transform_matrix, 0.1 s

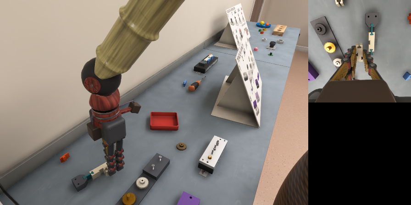R 657 -14 58, 1 0 -100, 81 -58 1, 18. Camera 456 343 537, 19 -81 -56, -97 -24 2
matrix: 0.583 0.813 0.008 0.657 0.813 -0.583 0.002 -0.014 0.007 0.006 -1.000 0.058; gripper: 0.018

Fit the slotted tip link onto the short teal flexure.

matrix: 0.583 0.813 0.008 0.659 0.813 -0.583 0.002 -0.021 0.006 0.005 -1.000 0.058; gripper: 0.000
